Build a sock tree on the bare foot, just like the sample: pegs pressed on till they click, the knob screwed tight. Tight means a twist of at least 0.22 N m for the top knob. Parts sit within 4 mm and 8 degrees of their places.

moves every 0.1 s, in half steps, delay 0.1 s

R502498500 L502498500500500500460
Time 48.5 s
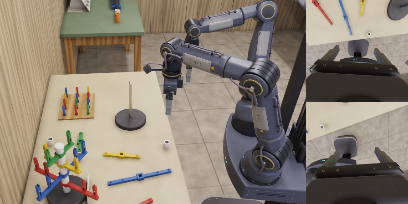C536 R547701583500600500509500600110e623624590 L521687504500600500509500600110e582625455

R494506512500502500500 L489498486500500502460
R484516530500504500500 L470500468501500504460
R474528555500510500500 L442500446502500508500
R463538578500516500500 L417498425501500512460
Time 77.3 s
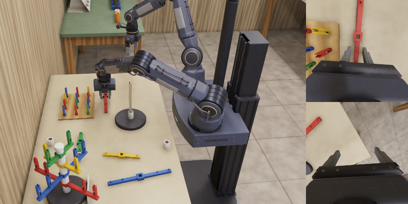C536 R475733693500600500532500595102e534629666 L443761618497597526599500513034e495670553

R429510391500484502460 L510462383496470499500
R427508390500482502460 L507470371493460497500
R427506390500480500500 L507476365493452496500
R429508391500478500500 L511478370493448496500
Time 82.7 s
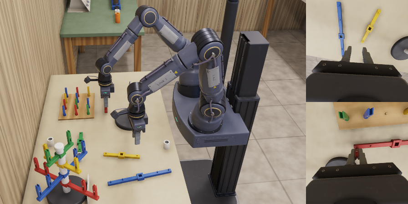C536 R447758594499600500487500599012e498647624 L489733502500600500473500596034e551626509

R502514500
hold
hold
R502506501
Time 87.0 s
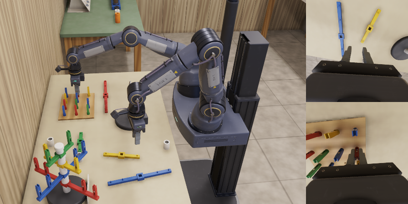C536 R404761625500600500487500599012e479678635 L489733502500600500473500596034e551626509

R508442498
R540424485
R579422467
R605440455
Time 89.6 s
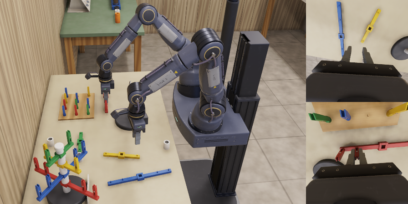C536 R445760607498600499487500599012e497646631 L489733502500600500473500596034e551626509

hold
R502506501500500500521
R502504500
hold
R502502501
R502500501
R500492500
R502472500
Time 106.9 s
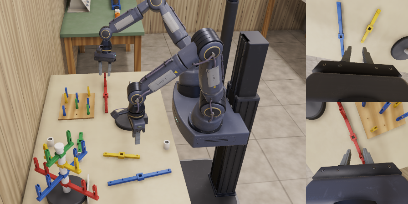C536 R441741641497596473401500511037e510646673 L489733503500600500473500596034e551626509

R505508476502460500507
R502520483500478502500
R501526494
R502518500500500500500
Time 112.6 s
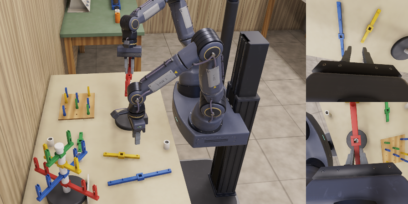C536 R479705586500596473400500501015e530628657 L489733502500600500473500596034e551626509

R505522503
R502518501
R502514501
R502512501
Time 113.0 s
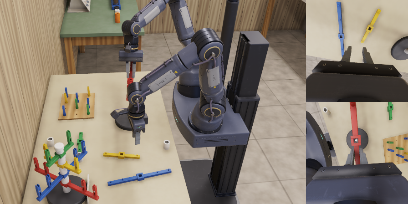C536 R480710586500596473400500501015e529628657 L489733502500600500473500596034e551626509

hold
R502500500
hold
hold
R502524500
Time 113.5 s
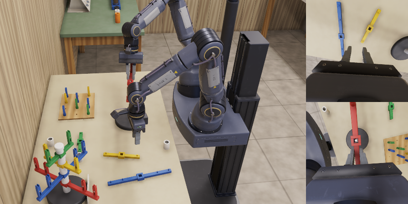C536 R480711586500596473400500501015e529628657 L489733502500600500473500596034e551626509

R502552500
R502572501
R501584504
R500586502
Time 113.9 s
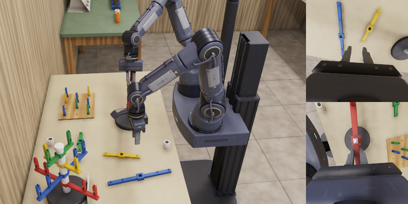C536 R480726586500596473400500501015e522631655 L489733502500600500473500596034e551626509

R500586502
R502582501
R502574501
R502558501
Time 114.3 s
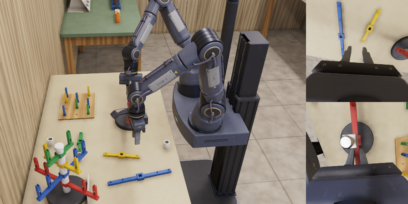C536 R480743586500596473400500501015e514635652 L489733502500600500473500596034e551626509

R502540501
R502526501
R503518503
hold
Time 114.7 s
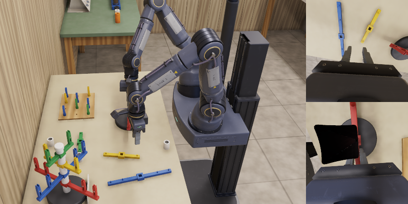C536 R480752586500596473400500501015e507638649 L489733502500600500473500596034e551626509

hold
hold
R501498504500500500519
hold
R501496504
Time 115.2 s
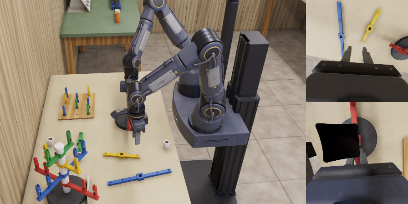C536 R480752586500596472400500501017e507639649 L489733502500600500473500596034e551626509

hold
R502496501
R502492501 L500496498
R504476507 L494482481500498500500
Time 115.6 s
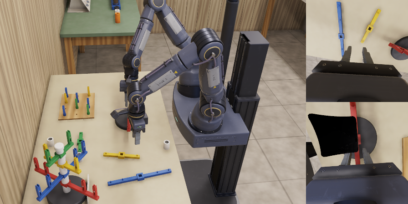C536 R480752586500596473400500501034e507639649 L489733502500600500473500596034e551626509

R503456514 L486466458500496500500
R502436518 L479446435500492500500
R501420520 L472428416500490500500
R500410518 L469422404500488500500
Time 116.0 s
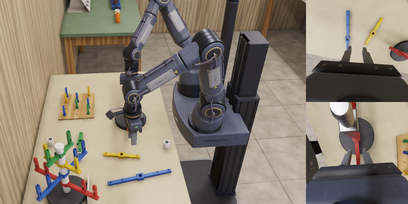C536 R480741589500596473400500501034e514635654 L485724491500600500469500595034e551626508

R499402515 L467424401500486500500
R500392508 L469432413500488500500
R501382504 L476438423498490500500
R502386501 L485456446498494500500
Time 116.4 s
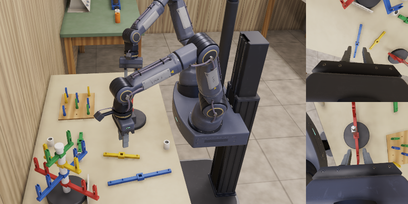C536 R479718592499596473400500501034e528629659 L478708471500600501460499592034e547628505

R504396499 L490472467
R504426499 L494486485
R504452499
R502478501
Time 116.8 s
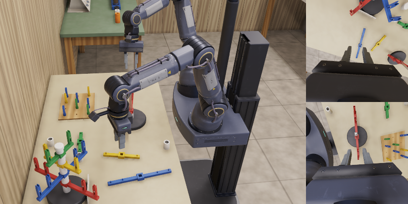C536 R480698592500596473400500501034e537626660 L476703464500600500459500591034e543631504

hold
hold
hold
B500501505
B498504518
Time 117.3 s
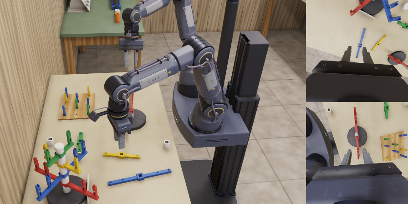C536 R480697592500596473400500501034e537626660 L476703464500600500459500591034e543630504

B496507535
B495510549
B494512558
L502500500 B494512559
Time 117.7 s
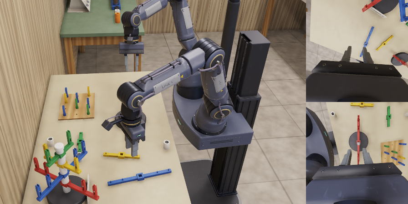C536 R482697580502596473400500491034e532626653 L490703452500600500450500587034e553630498

B495511553
B496508541
B498505523
hold
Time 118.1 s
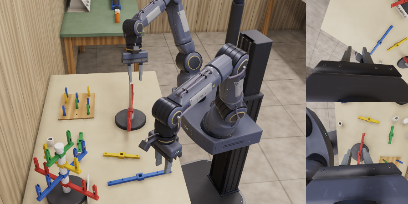C536 R487697559507596474403500475034e525626641 L516703435500600500437500578034e570630491

hold
hold
L504498501500498500500
hold
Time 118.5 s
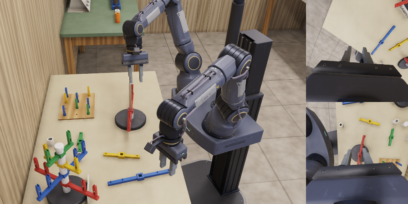C536 R487697558507596474403500474034e524626639 L517703434500600500436500577034e571630490

hold
hold
R478510495504514501514
R454522488509532502500
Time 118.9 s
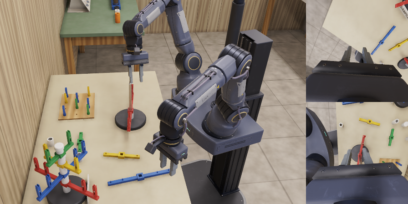C536 R487697558507596474403500476034e524626639 L518703434500600500435500576034e571630490

R437532486515550501500
R432536489518562500500
R434536489520568497500
R440530487519568495500
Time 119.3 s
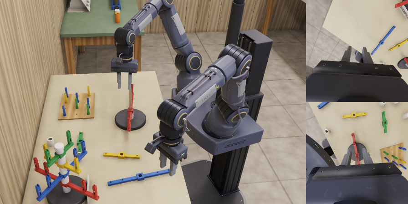C536 R473705555498599485401501516034e515629631 L518703434500600500435500576034e571630490

R446528488517568494500
R449528491517570492500
R451528493516570490500
R453528492515568486500
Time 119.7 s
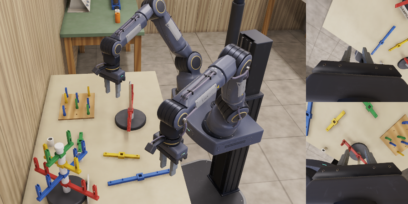C536 R459712552502600501427500569048e503636613 L518703434500600500435500576034e571630490

R455528490513570485500
R458526489510570483500
R462524488506568482500
R462524488504568483500
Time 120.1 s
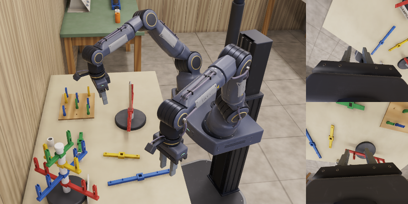C536 R450718549515599505467500594048e496643603 L518703434500600500435500576034e571630490

R462522488502568481500
R459522485499568480500
R459524483495570481500
R461524482494568481500
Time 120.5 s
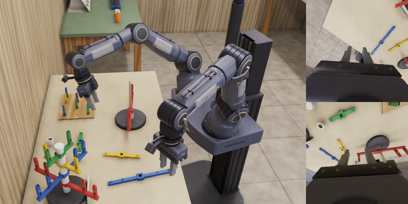C536 R440724545532595492525500597048e485659596 L518703434500600500435500576034e572630490

R461520480492568481500
R458520479490568484500
R454522480487568487500
R452522478485570487500
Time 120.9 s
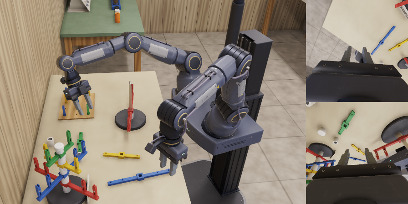C536 R432728541534589471566500575048e480667597 L518703434500600500435500576034e572630490

R448522479483570490500
R444522480482568492500
R444522480480568494500
R440522479479570497500
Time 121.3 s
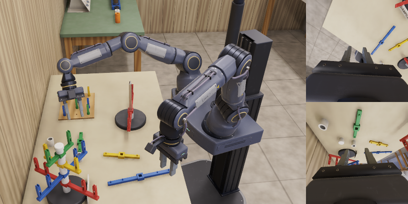C536 R418734535515580443597499525048e477670604 L518703434500600500435500576034e572630490

R436522480478570501500
R430524483478570503500
R422526481481570505500
R417530480481568508500
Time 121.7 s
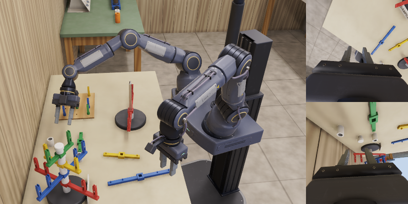C536 R404739531486571431598499479048e477668608 L518703434500600500435500576034e572630490

R426536482486556509500
R442542487490542509500
R467540491495522505500
R487536497
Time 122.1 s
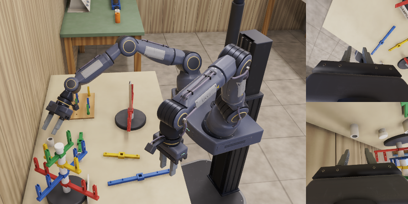C536 R389748528457563436583499444048e475675603 L518703434500600500435500576034e572630490

R498518500
hold
hold
hold
hold
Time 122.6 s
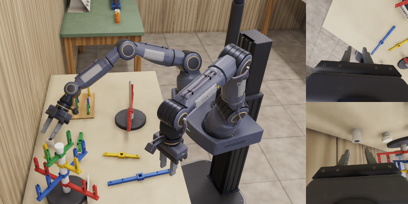C536 R388752527456563436582500443048e474679602 L518703434500600500435500576034e572630490

hold
hold
R504498501
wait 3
R502526500
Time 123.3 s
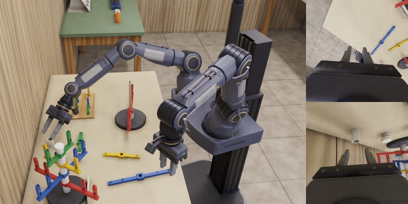C536 R389752527456563436583500444048e474679602 L518703434500600500435500576034e572630490

R504554499
R504560501
R501546504499502502460
R501526504498502500460
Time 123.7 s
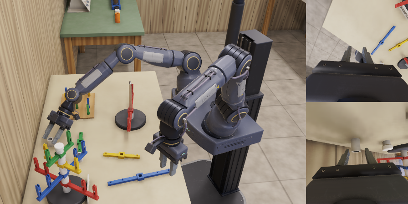C536 R389761527456563436583500444048e472685601 L518703434500600500435500576034e572630490

R502510501500500500460
hold
hold
R500498502500500500468
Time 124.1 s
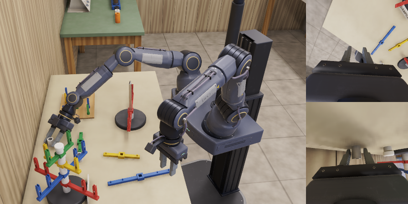C536 R389765527456563436582501443032e471688602 L518703434500600500435500576034e572630490

hold
R502498501
hold
hold
hold
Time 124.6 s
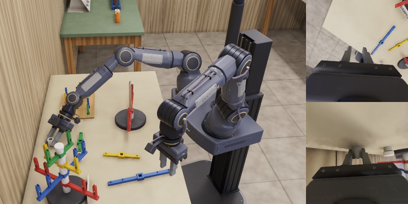C536 R389765527456563436582501443027e471688602 L518703434500600500435500576034e572630490

hold
R500476502
R508452506500496500500
R550438527500480500500e504442561
R596432550500460500500
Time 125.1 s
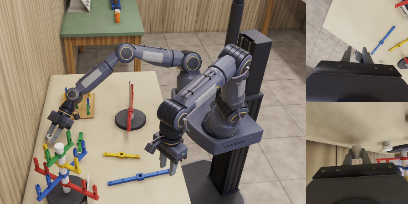C536 R391758528458563435584501446027e472684603 L518703434500600500435500576034e572630490

R610424557500448500500
R606424551500440498500
R602422550500434498500
R600424551500432498500
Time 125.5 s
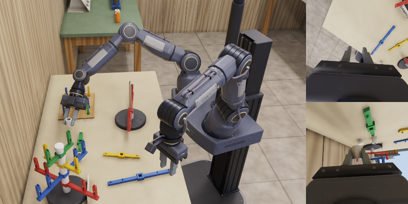C536 R413742539486563424598501482027e476668624 L518703434500600500435500576034e572630490

R601426553500430498500
R601428556500428498500
R600428559500430498500
R601424565500430498500
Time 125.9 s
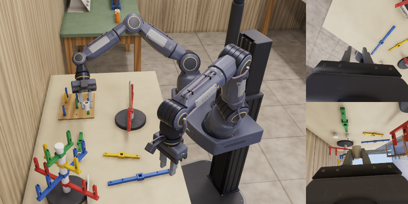C536 R437724553530563428592501539027e482659633 L518703434500600500435500576034e572630490

R599426563500434500500
R599426563500438500500
R589434555501452498500
R577442550501462498500
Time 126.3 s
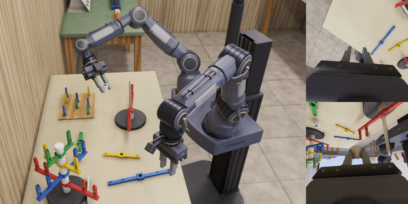C536 R456711564555563445570501572026e487653636 L518703434500600500435500576034e572630490

R558460538500474498500e523480517
R536474524500486498500
R517488512
R507494504500498500500
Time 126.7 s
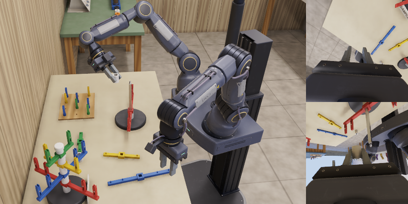C536 R466703571564563455557500582026e492647639 L518703434500600500435500576034e571630490

hold
hold
hold
R520502506
R538504512
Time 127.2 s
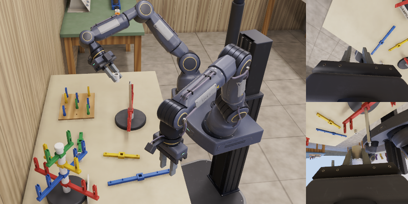C536 R466703571564563455557500582026e493647639 L518703434500600500435500576034e571630490

R549502517
R551502517
R551504515
R544506514
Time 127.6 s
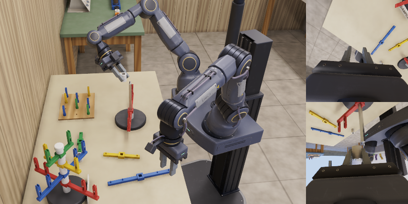C536 R477704575564563455557500582027e501641644 L518703434500600500435500576034e571630490

R527514508
R513520503
R504518501
R502512500
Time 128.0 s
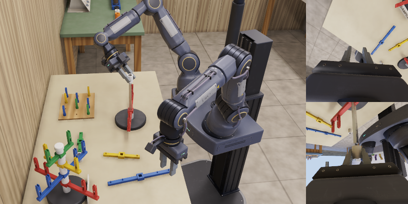C536 R482707576564563455557500582026e503640645 L518703434500600500435500576034e571631490

R502512501500500502500
R502510501
R502506501
hold
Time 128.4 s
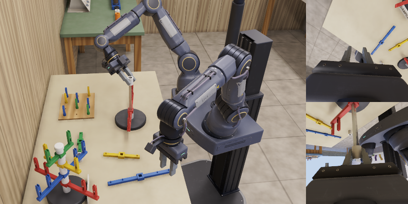C536 R482710576563563455557500582026e502640645 L518703434500600500435500576034e571630490

hold
hold
R500522502
R500546500
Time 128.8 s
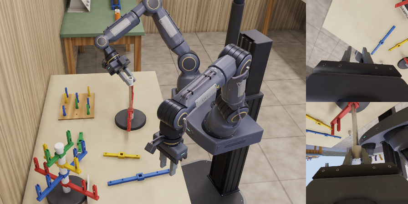C536 R482711576563563456557501582026e502640645 L518703434500600500435500576034e571630490

R498566500
R499576502
R501582504e462538503
R503578503e462540503
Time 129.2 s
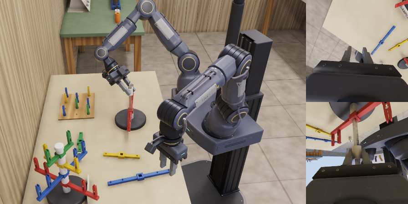C536 R482726576564563456557500582026e496646644 L518703434500600500435500576034e571630490

R502572501e465538498
R502566500e468536495
R502550500
R502536501
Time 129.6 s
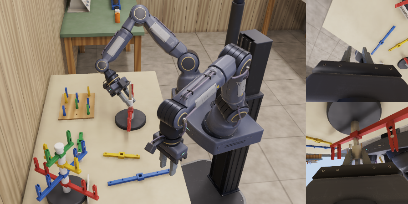C536 R482742576564563456557500582026e488654644 L518703434500600500435500576034e571630490

R502522501
R502514500
R500508500
hold
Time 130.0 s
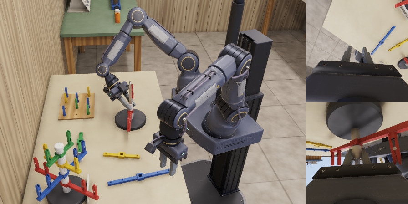C536 R482747576564563456557500582027e486657644 L518703434500600500435500576034e571630490

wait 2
R500496502500500500521
hold
R500496502
R500496502
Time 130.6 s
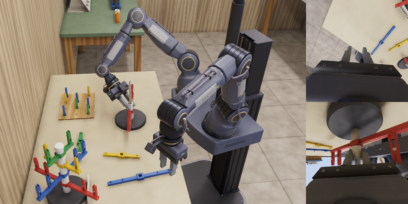C536 R482747576564563456557500582027e485657644 L518703434500600500435500576034e571630490

R499496502
R497494505
R486484511
R474472519
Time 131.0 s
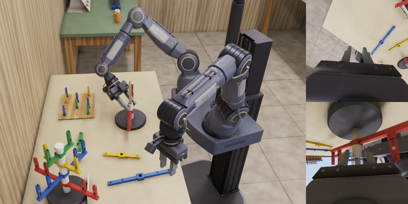C536 R481746576564563456557500582048e486657644 L518703434500600500435500576034e571630490

R465466518503498503500
R461468501506494507500
R451478442509486514500
R449492380514480524500
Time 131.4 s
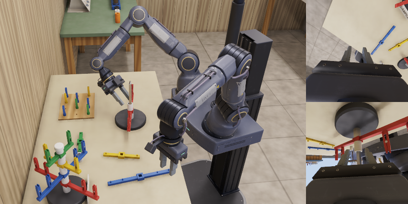C536 R473739579563566458555500583048e487655643 L518703435500600500435500576034e571630490

R467500358517474531500
R492502368517470537500
R509504379514468542500e506498386
R517504379512466542500
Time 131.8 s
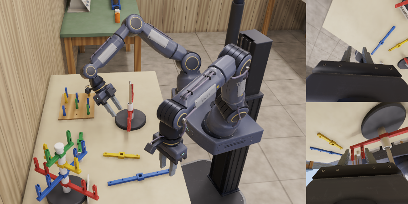C536 R466739552553582478539500592048e482657618 L518703434500600500435500576034e571630490

R519506379510464541500
R522508376508462541500
R527508379505464538500
R534508375500464535500
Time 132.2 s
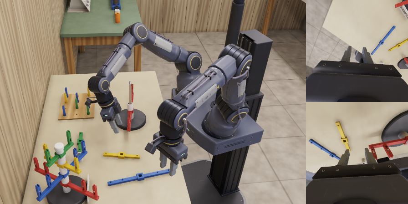C536 R470740525529596497512500599048e487658593 L518703434500600500435500576034e572630490

R546512380499466529500
R558518388498468525500
R571526401496470519500
R578532414495472514500e546536432
